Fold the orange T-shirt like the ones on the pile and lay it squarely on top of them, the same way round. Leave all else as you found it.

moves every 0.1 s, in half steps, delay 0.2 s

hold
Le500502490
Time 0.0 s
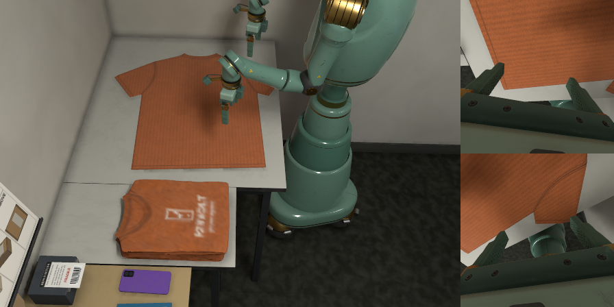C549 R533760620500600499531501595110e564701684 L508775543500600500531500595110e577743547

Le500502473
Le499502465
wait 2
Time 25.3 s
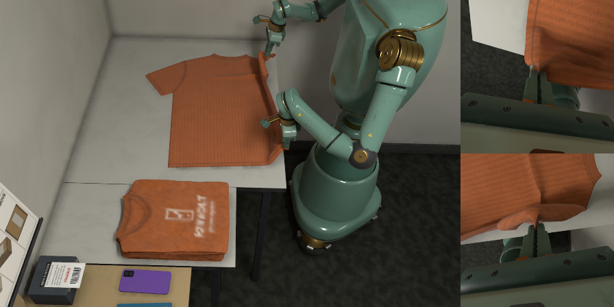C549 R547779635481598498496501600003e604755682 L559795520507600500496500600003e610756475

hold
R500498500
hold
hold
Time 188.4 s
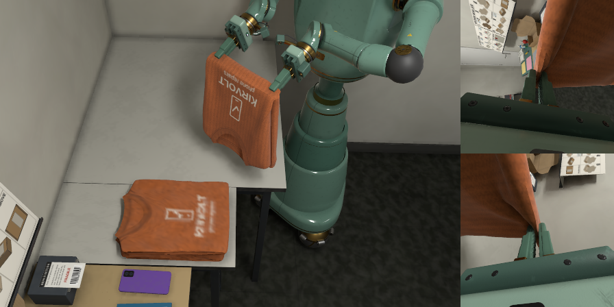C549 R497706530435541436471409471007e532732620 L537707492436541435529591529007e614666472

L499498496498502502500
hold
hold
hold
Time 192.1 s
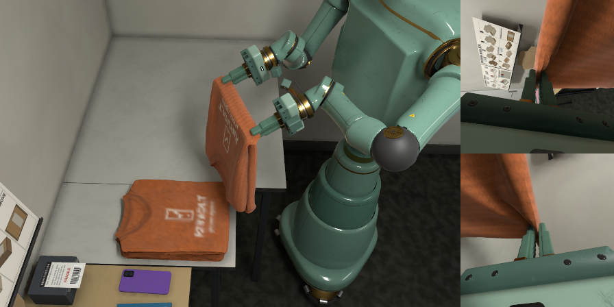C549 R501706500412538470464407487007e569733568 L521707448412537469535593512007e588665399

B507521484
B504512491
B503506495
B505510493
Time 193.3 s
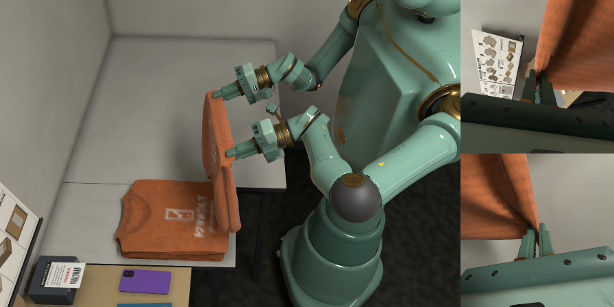C549 R494706484408538487463407494007e574733538 L504707430408537486537593505007e561665368

B524545469
B521538474
B516530480
L503498505 B510520486
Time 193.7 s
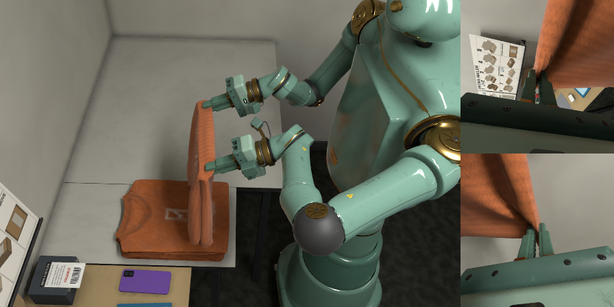C549 R488706473407538496462407498007e573733520 L492707419407537495537593502007e542665352

B504509494
hold
hold
hold
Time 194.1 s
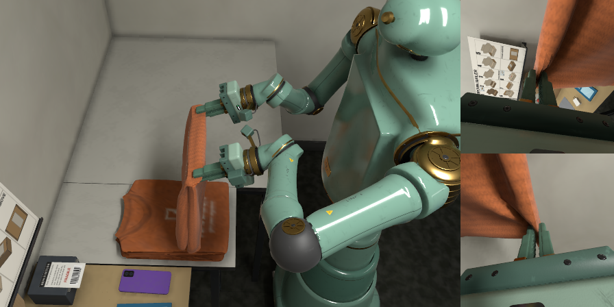C549 R484707470407538500462407499007e572733512 L486707414407537499537593500007e534665346

hold
hold
hold
hold
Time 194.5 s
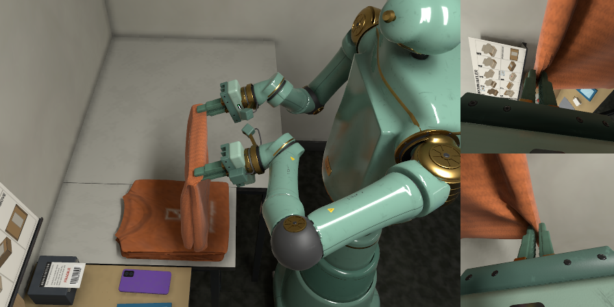C549 R485706470407538500462407500007e572733512 L487707415407537499537593500007e534665346

hold
hold
hold
hold
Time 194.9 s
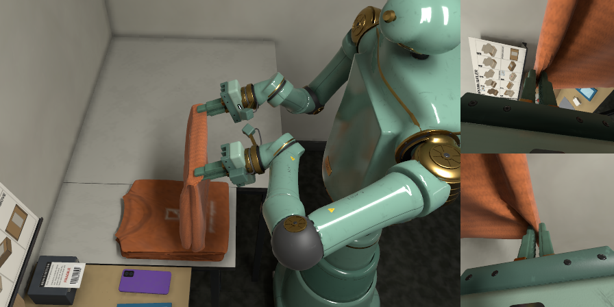C549 R485706470407538500462407500007e572733512 L487707415407537499537593500007e534665346

hold
hold
hold
hold
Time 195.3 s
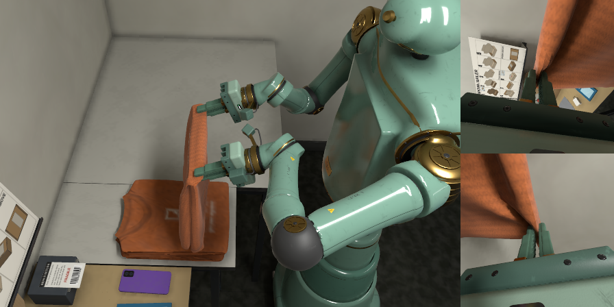C549 R485706470407538500462407500007e572733512 L487707415407537499537593500007e534665346

hold
hold
hold
hold
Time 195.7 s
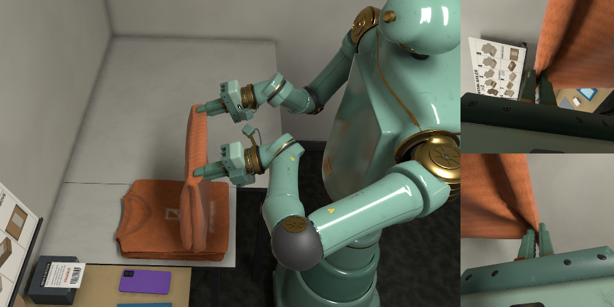C549 R485706470407538500462407500007e572733512 L487707415407537499537593500007e534665346

hold
hold
R491500504 L492498500
R481500506 L482498500
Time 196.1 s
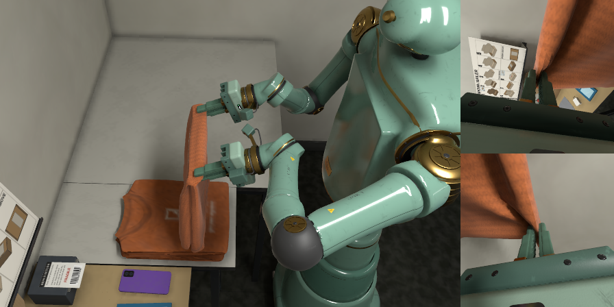C549 R485706470407538500462407500007e572733512 L487707415407537499537593500007e534665346

R473500506 L472500502
R468498503 L466502503
R464498504 L462500504
R460500504 L456498505500502502500
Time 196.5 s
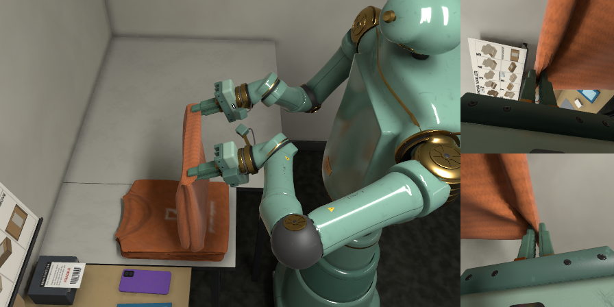C549 R481707471407538500462407500007e570732513 L483707415407537499537593500007e534665346

R454498506500502500500 L452498504e496488509
R450498506500502502500 L447498503e494484511
R446498505 L444498504500502502500e494488511
R444500508500502502500 L442500504498504502500e493492516
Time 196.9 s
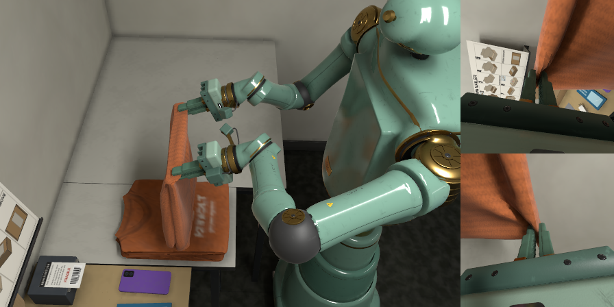C549 R470706472407538501462407500007e564729513 L472707416407537500537593500007e533663348

R444500506 L440498505
R442500504498502502500 L438498505500502502500
R440500505 L436498505
R440500505501500504500 L436502505498502502500
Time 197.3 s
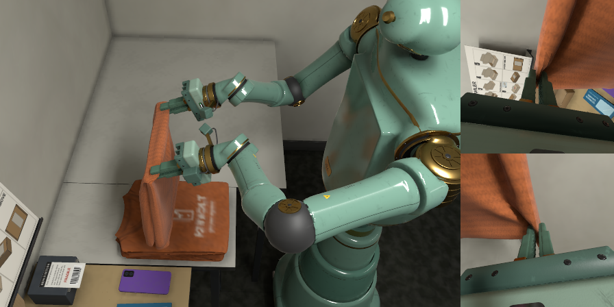C549 R458707473407537502463407500007e557725513 L458707417407536501536593499007e531661352

R440502505501500504500 L438502505499502504500e490502531
R438504507499500504500 L438504507e489502537
R440504505 L440500507e489506537
R442504504501500504500 L442502506501500504500e492506539
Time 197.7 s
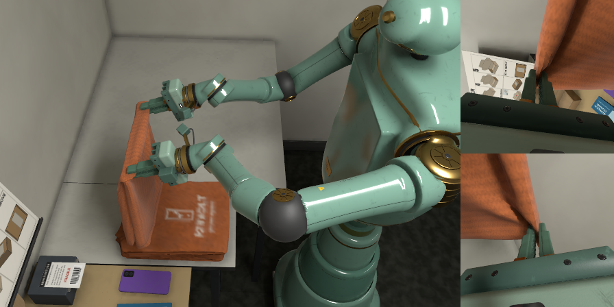C549 R446707474406535503465406500007e549719512 L446708418406534502534594499007e529662358

R444506504 L442506504e492514540
R446508503499500504500 L444508504499502504500e493518542
R449516503 L449516503499502504500e495526542
R453518502501500504500 L451518502499500504500e498526547
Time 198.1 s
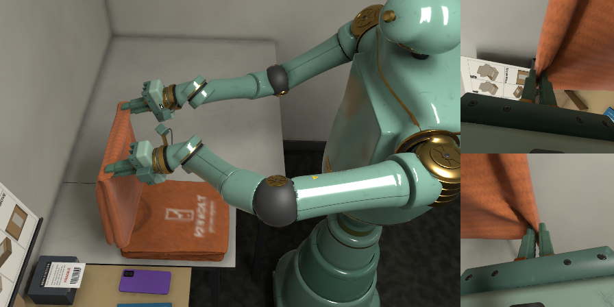C549 R431709475406533503467406500007e543712510 L431709419405532502532595500007e527664366

R458518503501500504500 L456520503
R462520504499498504500 L462522502499500504500
R467518501 L466520503
R471516500500500502500 L470520502501500504500
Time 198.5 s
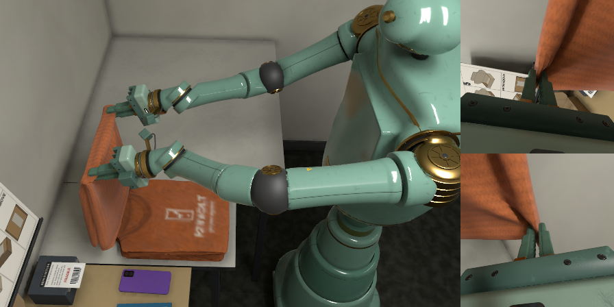C549 R420713475405530503470405500007e537706507 L420714420405530502530595499007e526669377

R476512501 L476514501
R482510500500500502500 L482510500498500502500
R490506502 L490502500498500502500
hold
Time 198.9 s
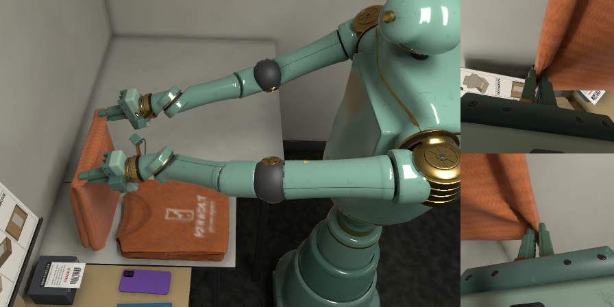C549 R414717476404529503471404500007e534700502 L414718420404528502528596499007e528677389

L502498500
hold
hold
R502498500
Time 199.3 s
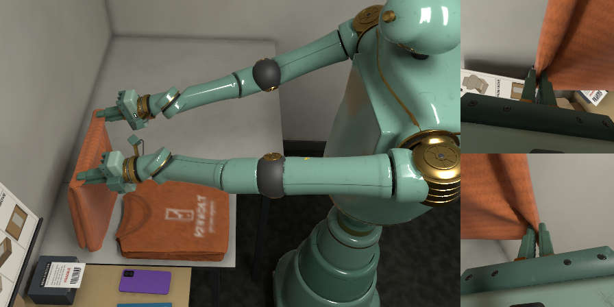C549 R413717476404529503471404500007e533699501 L413718420404527502527596499007e529679394

hold
R504496499498500502500
hold
hold
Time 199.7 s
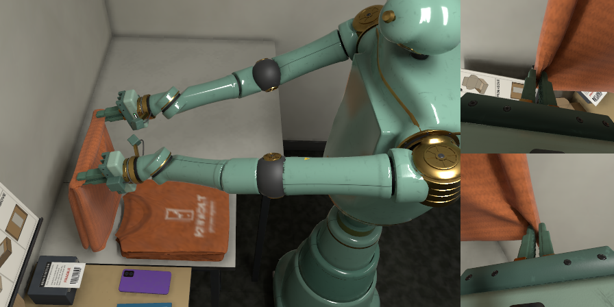C549 R413717476404529503471404500007e533699501 L413718420404527502527596499007e529679394

hold
hold
hold
hold
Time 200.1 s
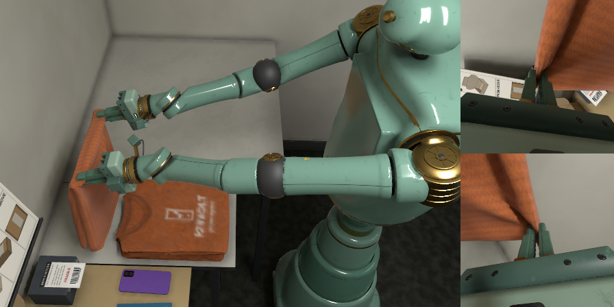C549 R413717476404528503472404501007e533699501 L413718420404527502527596499007e529679394

hold
hold
hold
R502506500 L502504500e499510496
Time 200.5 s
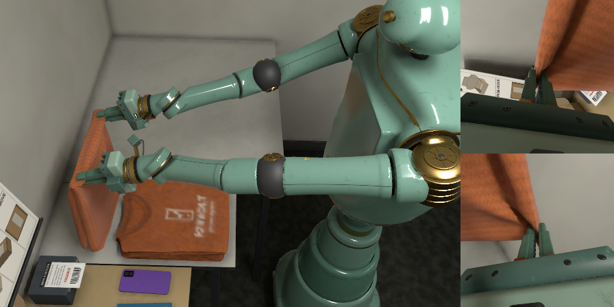C549 R413717476404528503472404501007e533699501 L413718420404527502527596499007e529679394

R502520500e501524496 L502518502e500532490
R502536500e503544493 L502538500e501556487
R500546500e502552491 L500546498e502568491
R500548502e501552494 L498548498e503568495
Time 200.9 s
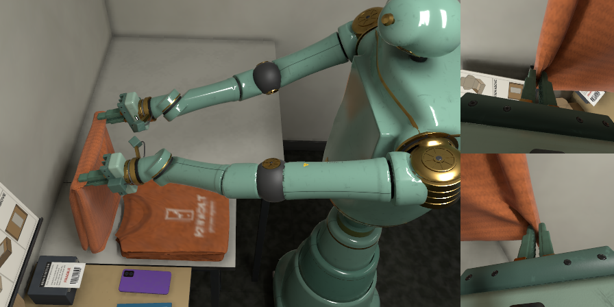C549 R413719476404528503472404500007e533701500 L413720421404528502528596499007e529682393

R500542502e501552496 L500542500e502566489
R502528502e500552498 L502528502e499566478
Re500536500 Le502550479
L501496496
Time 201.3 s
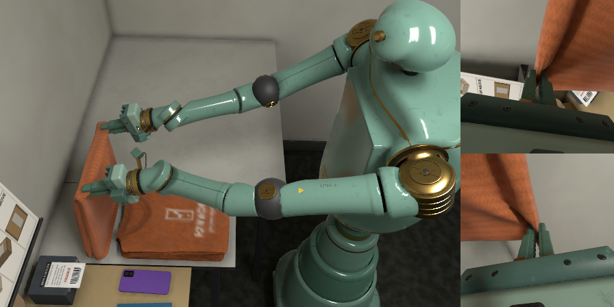C549 R413731476404528503472404501007e534713499 L413732421404528502528596499007e529697391

hold
hold
hold
hold
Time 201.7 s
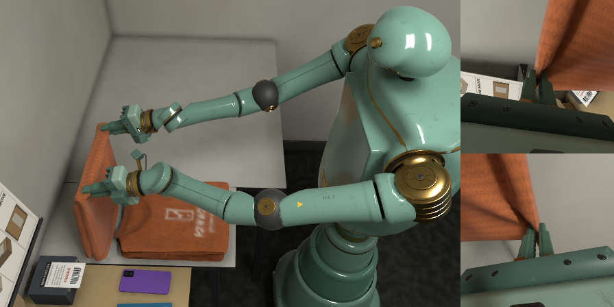C549 R413731476404528503472404501007e534717499 L413732420404527502527596499007e529703388

hold
hold
hold
hold
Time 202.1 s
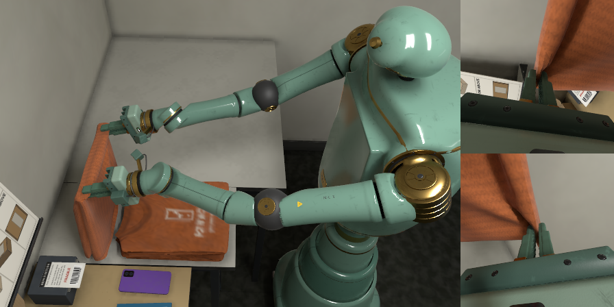C549 R413731476404528503472404501007e534717499 L413732420404527502527596499007e529703388

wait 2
R514502499 L514502499
R526504499 L526506499
R533506499500500500500 L534508497
R535504499 L534504497
R535506499 L533504499
